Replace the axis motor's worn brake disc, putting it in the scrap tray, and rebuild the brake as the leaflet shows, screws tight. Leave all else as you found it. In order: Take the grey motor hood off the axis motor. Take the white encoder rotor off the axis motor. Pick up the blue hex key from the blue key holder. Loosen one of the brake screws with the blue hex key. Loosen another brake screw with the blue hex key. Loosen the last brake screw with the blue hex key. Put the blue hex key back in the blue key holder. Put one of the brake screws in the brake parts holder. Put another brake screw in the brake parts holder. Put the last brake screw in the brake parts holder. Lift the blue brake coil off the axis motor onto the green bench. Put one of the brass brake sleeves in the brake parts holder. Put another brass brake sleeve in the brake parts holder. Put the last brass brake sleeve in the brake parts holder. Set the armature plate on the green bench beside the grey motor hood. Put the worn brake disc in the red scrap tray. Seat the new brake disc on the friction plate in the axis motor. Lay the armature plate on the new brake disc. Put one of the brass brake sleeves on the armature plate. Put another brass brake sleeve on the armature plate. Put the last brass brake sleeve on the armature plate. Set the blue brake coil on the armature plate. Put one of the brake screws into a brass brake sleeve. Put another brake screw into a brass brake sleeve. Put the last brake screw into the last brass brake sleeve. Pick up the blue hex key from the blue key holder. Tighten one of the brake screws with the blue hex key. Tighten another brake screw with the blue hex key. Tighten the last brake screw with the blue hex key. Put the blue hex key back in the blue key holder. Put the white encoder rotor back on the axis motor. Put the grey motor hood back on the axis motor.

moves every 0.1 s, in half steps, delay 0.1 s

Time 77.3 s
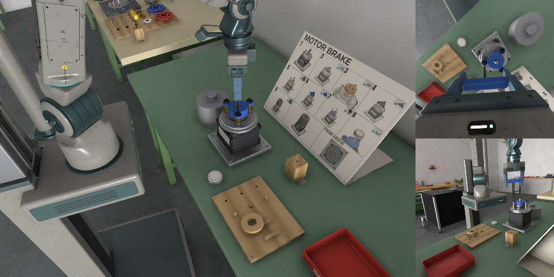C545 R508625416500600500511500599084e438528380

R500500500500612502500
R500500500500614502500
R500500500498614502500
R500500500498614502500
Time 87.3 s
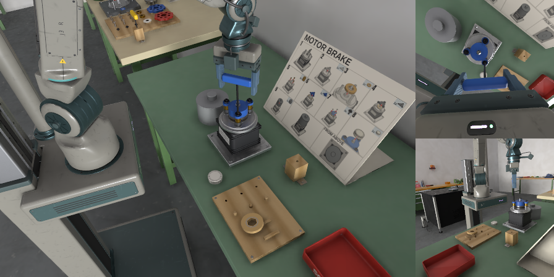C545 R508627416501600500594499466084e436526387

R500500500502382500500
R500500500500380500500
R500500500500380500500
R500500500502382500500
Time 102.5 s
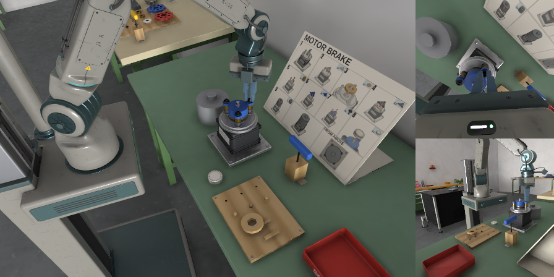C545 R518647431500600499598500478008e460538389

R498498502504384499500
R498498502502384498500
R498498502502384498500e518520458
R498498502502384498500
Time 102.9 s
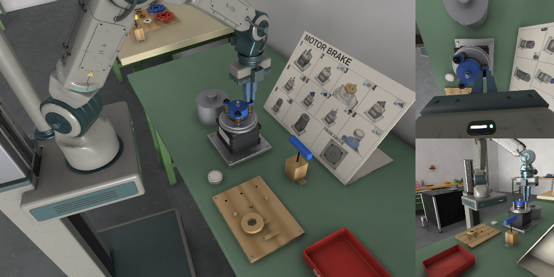C545 R518647431500600500579500561008e463541382

R498494502502384498500
R498492502502392498500
R500496502500432500500
R500500502500476500500
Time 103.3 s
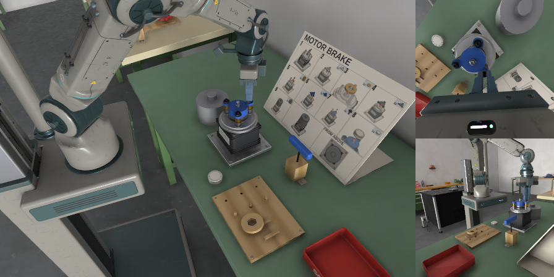C545 R518646431500600500506500600008e466545373

hold
R500500502502500500500
hold
hold
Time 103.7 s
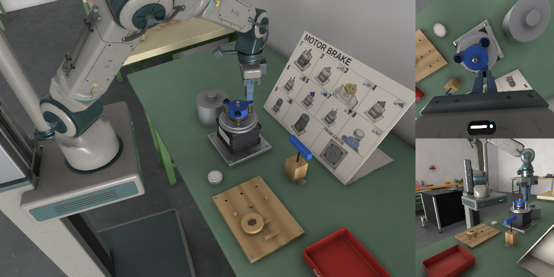C545 R518646431500600500495500600008e467546372

R500488502
R500474500500508500500
R500462486500538500500
R501460464500572502500
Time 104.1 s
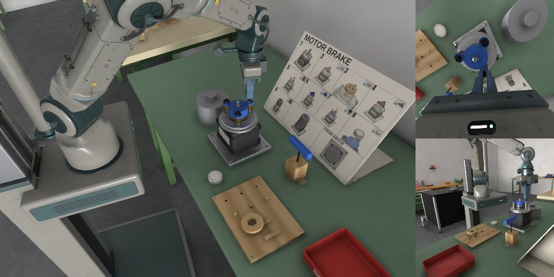C545 R518643431500600500497500600008e466545372

R504476436500588502500
R504502418500590502500
R503530413500590502500e478488487
R502550417498590502500e494498489
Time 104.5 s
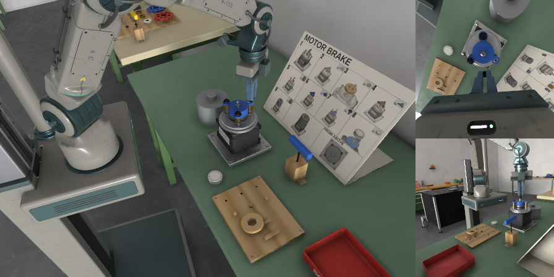C545 R518638419500600500554500584008e457538372

R503564426498588502500
R502570432498588500500
R500572431498588500500
R500572431500590500500
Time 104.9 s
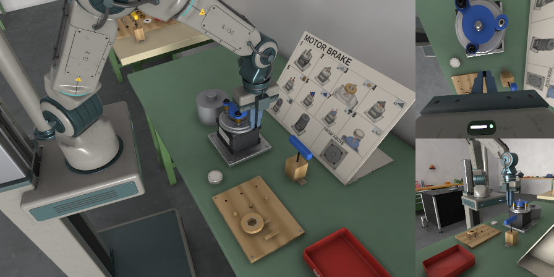C545 R519651402500600500595500532008e457539370

R502572434500590500500
R502570436498588502500
R503562442498588502500
R501554450500590500500
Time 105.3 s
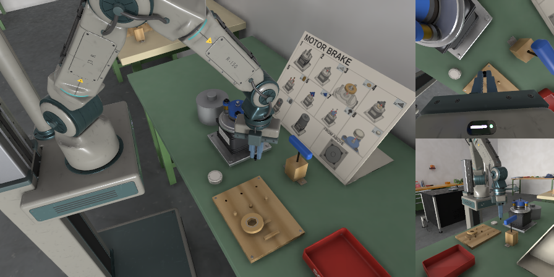C545 R519667387500600500594500466008e463544370

R500546462498590500500
R500540476498582500500
R501532490500550500500
R501524496500518500500
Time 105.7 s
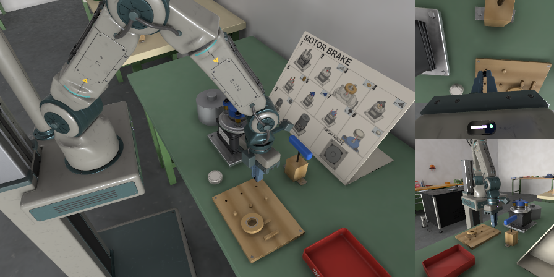C545 R520678379500600500553500415008e469548373

R498512498
hold
hold
hold
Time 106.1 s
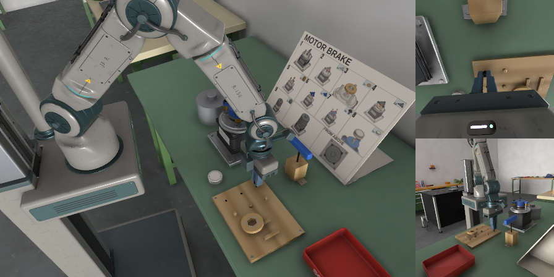C545 R520681378500600500546500411008e471550373

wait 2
R498502500
R498508500
R498512500
R500512500
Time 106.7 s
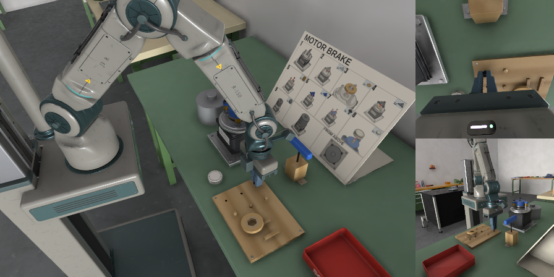C545 R520681378500600500546500411008e472550373

R500512500
R500508500
hold
R500500500
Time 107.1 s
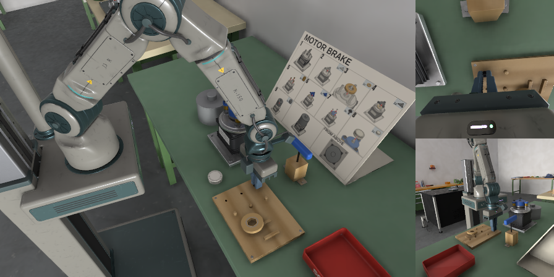C545 R520684378500600500546500411008e473552373

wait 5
R500500500500500500513
hold
hold
hold
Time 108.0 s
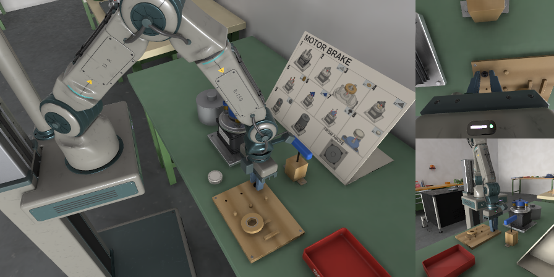C545 R520684378500600500546500411021e473552373

R500498500
R500490500
R497476504500510500500
R493454517500542500500
R489436535500570500500
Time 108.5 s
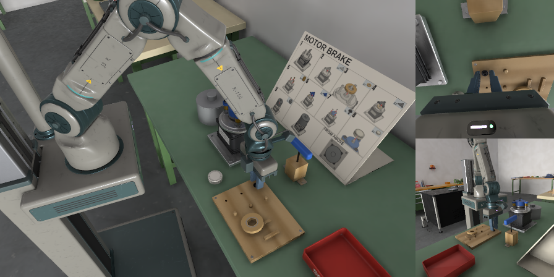C545 R519681379500600500544500410021e471550374

R484422550500582502500
R479418558500584502500
R479414562500584500500
R478414563500584502500
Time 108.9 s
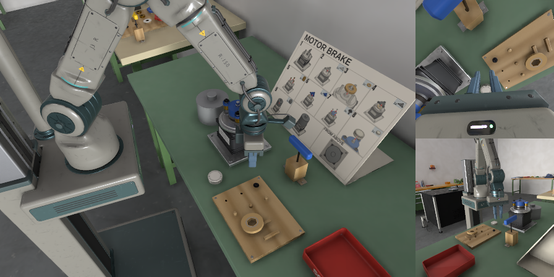C545 R516665388500600500488500401021e461539386

R479414562500584502500
R480420564500584500500
R477432571500584500500
R472448581500584502500
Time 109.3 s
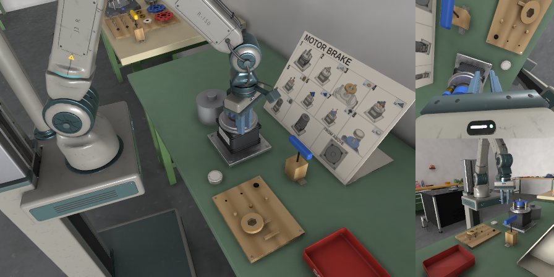C545 R511647402501600500431501428021e446530397

R469470588500582502500
R468486592500584500500e478494527
R471498587500584500500e486498526
R475508571500584500500e494502527
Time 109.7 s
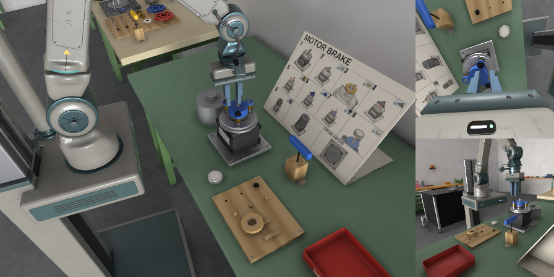C545 R504639421500600500402500482021e437527404

R485526544500584500500
R493536521500574500500
R497532506500542500500
R500520500
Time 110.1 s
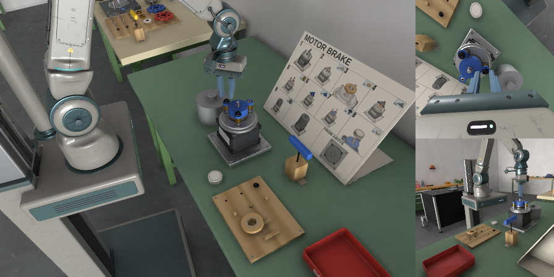C545 R500644432500600500409500541021e438529410

R500508500
R500502500502500500500
hold
R500500498500500500500
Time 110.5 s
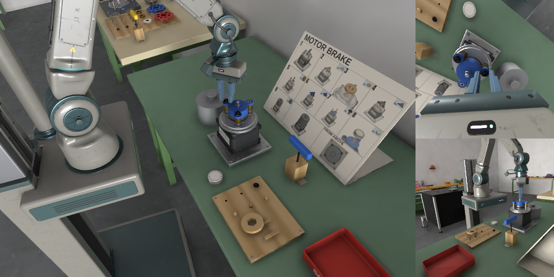C545 R500647432500600500411500546021e440529411

R500500500500500500479
hold
hold
hold
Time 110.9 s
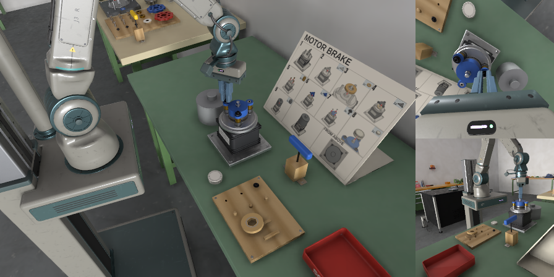C545 R500647432500600500411500546008e440529411

R500500500500486500500
R500500500500442500500
R500500500500402500500
R500500500500386500500
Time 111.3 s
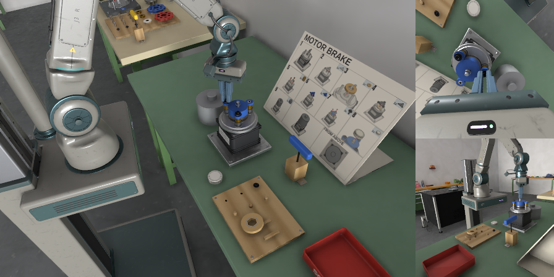C545 R500647432500600500404500529008e440529410

R500500500500384500500
R500500502502384500500
R500500502502384500500
R500500502500384500500
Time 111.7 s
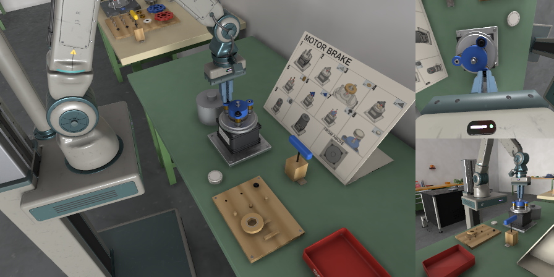C545 R500647432500600500416500446008e441529406

R500500500500386500500
R500500500502386500500
R500500500502384500500
R498500500500384500500
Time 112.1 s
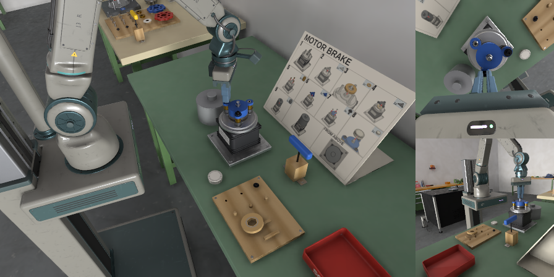C545 R500647432500600500487500401008e443529402

R498500500500384500500
R498500500502384500500
R498500500502384500500
R500500500502384500500
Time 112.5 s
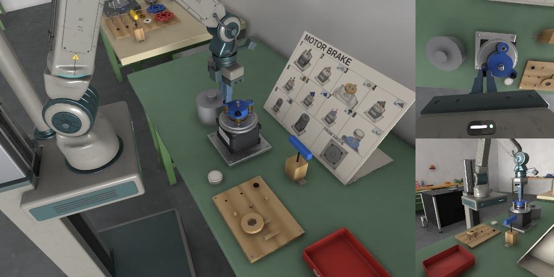C545 R500647432500600500568500426008e445530398

R500500500502384500500
R500500500502384498500
R500500500502384498500
R500500500500384498500
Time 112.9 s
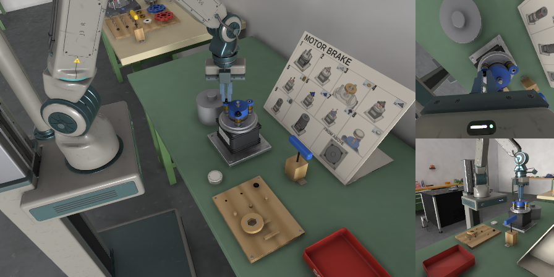C545 R500647432500600500600500505008e447531393

R500500502500384498500
R500500502502386498500
R500498502502386498500
R500496502502384498500e516514458
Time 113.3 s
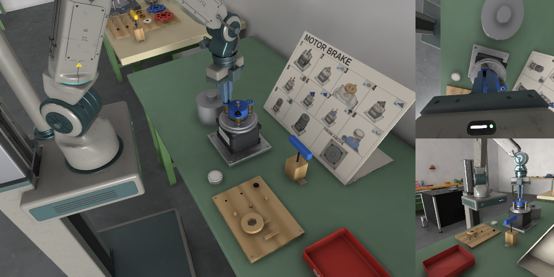C545 R500647432500600500561501579008e450532387

R500494500502398498500
R500496500502442500500
hold
R500500502500498500500
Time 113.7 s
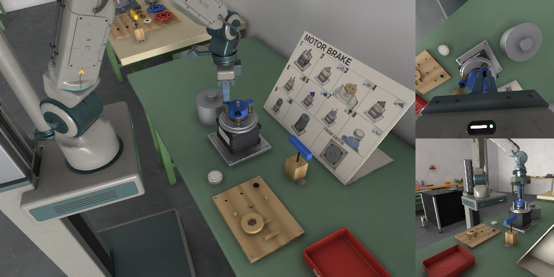C545 R500646432500600500497500600008e453535380

hold
R500496500
R500484500
R501472496500512500500
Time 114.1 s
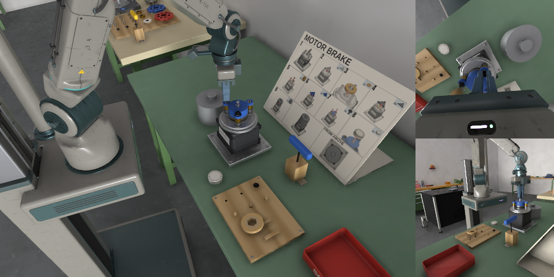C545 R500645432500600500496500600008e453534380

R503460478500546500500
R507462455500576502500
R509482427500588502500
R512508407500588502500
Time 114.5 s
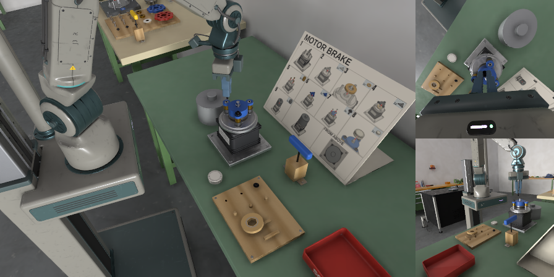C545 R501638425500600500535500594008e445530381

R513532403498588502500
R512548409498590502500
R510562419498588500500
R510570421498588500500
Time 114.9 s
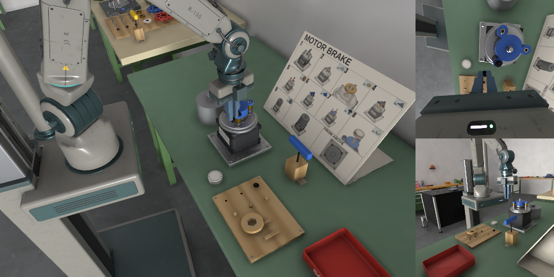C545 R504645405499600500586500551008e443530379

R508572422498590502500
R510572423500590500500
R510572423498588500500
R507568426498588500500
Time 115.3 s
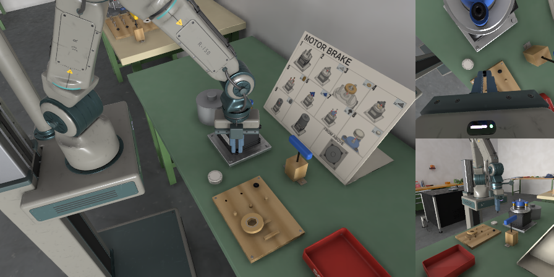C545 R506661388500600501599500486008e451534376

R508560434498588500500
R506554444498588500500
R504548460500590500500
R502542474500578502500
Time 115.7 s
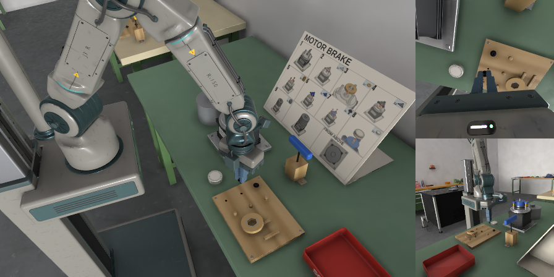C545 R508674375500600500569500428008e461541374

R500530488500544502500
R500520498
R500510500
hold
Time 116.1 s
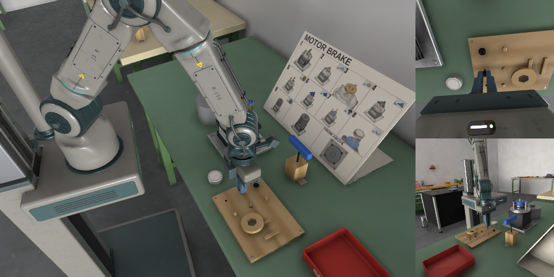C545 R508680372499600500546501411008e466545375

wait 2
R500500502
R502502502
R502506502
R500510500
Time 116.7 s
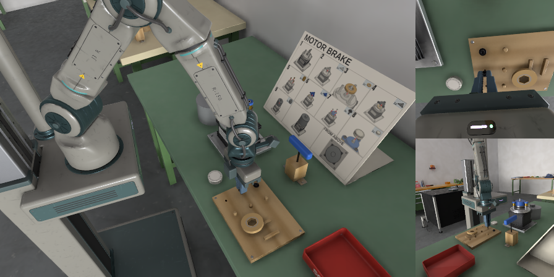C545 R508681373500600500546501411008e467546375

R500512500
R500512500
R500510500
hold
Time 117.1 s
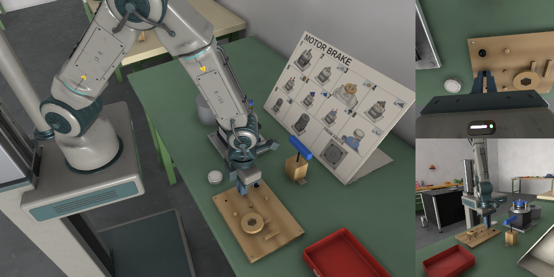C545 R509683373500600500546501411008e469547375

hold
hold
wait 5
R500500500500500500513
hold
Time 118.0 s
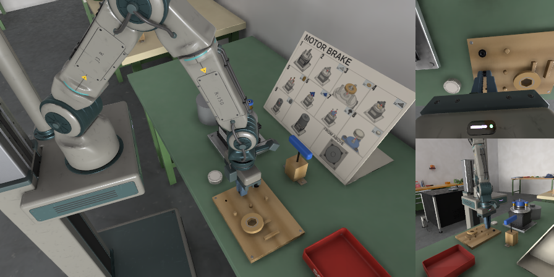C545 R509684373500600500546501411010e469547375

hold
hold
R500496500
R500488500
R499472508498522500500
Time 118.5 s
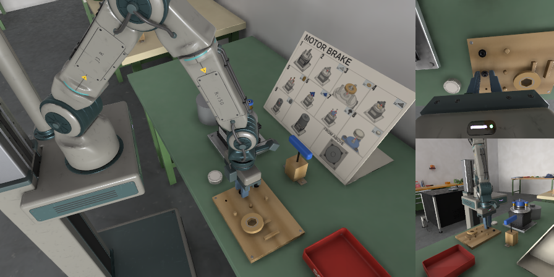C545 R509683373500600500546501411021e469547375

R501452522498560500500
R500438542500588500500
R500428557500596500500
R500424565500596502500
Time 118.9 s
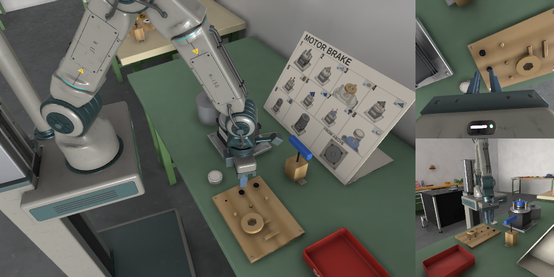C545 R509674378500600500509500400021e463541383

R502422569500594502500
R502422569498596500500
R500422569498596500500
R500424569500596500500
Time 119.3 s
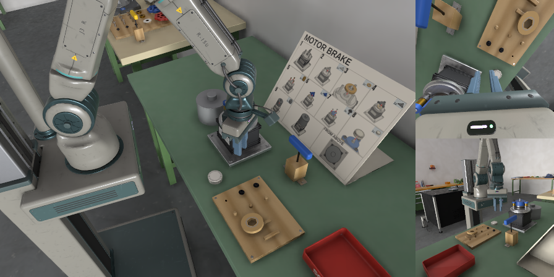C545 R508657392500600500441500419021e451533398

R502426567500596500500
R502442567500596500500
R500466569500596500500e478496523
R500496557500596500500
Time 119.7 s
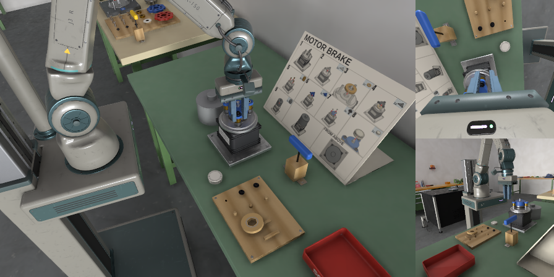C545 R508642407500600500402500478021e440529406

R501522536500596500500
R501534520500576500500
R501530506500536500500
R500518500
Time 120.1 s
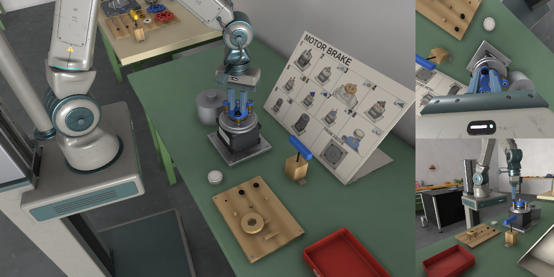C545 R508644416500600500410500543021e441531412

hold
R500500500500500498500
hold
hold
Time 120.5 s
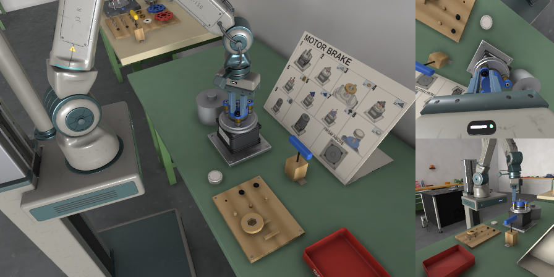C545 R508647416500600500411500547021e442531413

R500500500500500500479
hold
hold
hold
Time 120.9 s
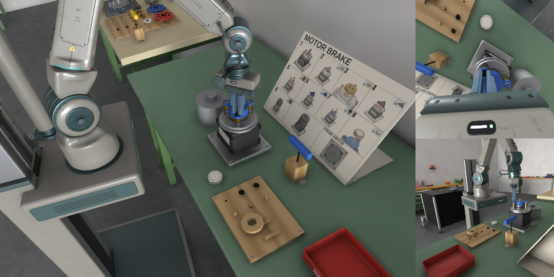C545 R508647416500600500412500547008e442531413

R500500500500474502500
R500500500500428502500
R500500500502396500500
R500500500502384500500
